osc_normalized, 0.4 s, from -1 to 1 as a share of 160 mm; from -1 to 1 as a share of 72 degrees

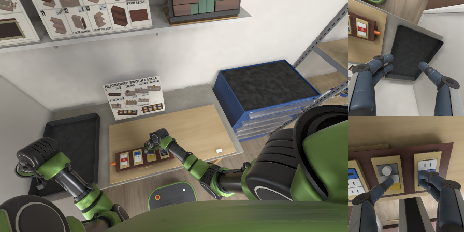R 398 38 82, 0 -9 -100, 0 -100 9, 54, tips 0 -36 145, 12 35 147, -12 35 147. L 333 465 379, 16 19 -97, -26 96 14, 55, tips 0 37 146, 12 -35 147, -12 -35 147. Base. Head -14 59. Camera 97 -15 1010, 50 -12 -86, -24 -97 0

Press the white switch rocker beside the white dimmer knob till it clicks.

[0.013, -0.035, 0.100, 0.000, 0.000, 0.000, 0.12, 0.000, 0.000, 0.000, 0.000, 0.000, 0.000, 0.000, 0.000, 0.000, 0.002, 0.000, 0.000, 0.000, 0.000, 0.000, 0.13, 0.000, 0.000, 0.000, 0.000, 0.000, 0.000, 0.000, 0.000, 0.000, 0.000, 0.000, 0.000, 0.000, 0.000]
